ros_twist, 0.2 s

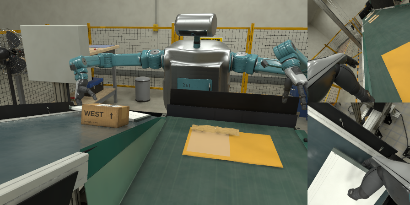R 545 -454 77, 31 82 -49, 13 -55 -83, 64, tips 15 11 124, 21 92 125, 4 89 124. L 569 414 162, 11 4 -99, -92 -37 -12, 96, tips 15 12 123, 21 -106 124, 4 -106 126. Camera 1557 129 462, -92 -24 -32, -26 97 0

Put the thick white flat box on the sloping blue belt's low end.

right_twist: {linear: {x: 0.001, y: -0.034, z: -0.012}, angular: {x: -0.52, y: 0.13, z: -0.16}}
right_gripper: {position: 0.068}
right_thumb: {thumb_x: 0.005, thumb_y: -0.005, thumb_z: 0.000}
right_index: {index_x: 0.000, index_y: -0.007, index_z: -0.003}
right_middle: {middle_x: 0.000, middle_y: 0.000, middle_z: 0.000}
left_twist: {linear: {x: 0.000, y: 0.000, z: 0.000}, angular: {x: 0.00, y: 0.00, z: 0.00}}
left_gripper: {position: 0.095}
left_thumb: {thumb_x: 0.000, thumb_y: 0.000, thumb_z: 0.000}
left_index: {index_x: 0.000, index_y: 0.000, index_z: 0.000}
left_middle: {middle_x: 0.000, middle_y: 0.000, middle_z: 0.000}
